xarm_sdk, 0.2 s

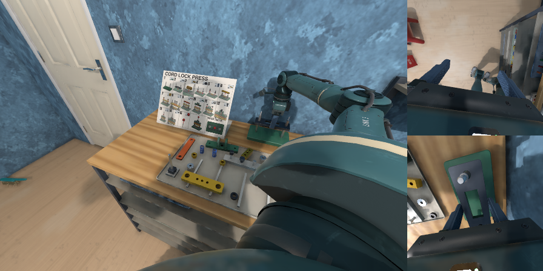R 321 -719 916, 0 0 -100, 44 -90 0, 56. L 365 300 1037, 17 3 -98, 17 -99 0, 110. Base. Head -42 38. Camera 93 -58 1315, 58 -53 -62, -67 -74 0
right.set_servo_cartesian([321.5, -718.7, 916.1, -179.9, -0.2, 25.8])
right.set_gripper_position(431)
left.set_servo_cartesian([365.0, 300.1, 1036.6, -179.9, -9.9, 9.7])
left.set_gripper_position(846)
base.move(0.0, 0.0, 0.0)
head.move(-42.0, 38.1)

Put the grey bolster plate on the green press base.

right.set_servo_cartesian([321.4, -717.2, 901.1, -180.0, -0.1, 25.8])
right.set_gripper_position(354)
left.set_servo_cartesian([364.9, 300.6, 1036.5, -179.9, -9.9, 9.7])
head.move(-41.9, 38.1)
